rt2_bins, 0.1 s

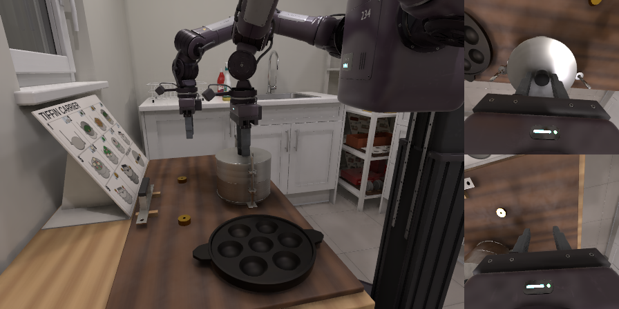R 576 -208 915, 0 0 -100, 9 -100 0, 46. L 403 -1 918, 0 0 -100, 20 -98 0, 40. Base. Camera 428 645 1115, 1 -95 -31, -100 0 -2

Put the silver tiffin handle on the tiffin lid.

0 128 128 128 128 128 128 147 128 128 132 128 128 128 163 128 128 128
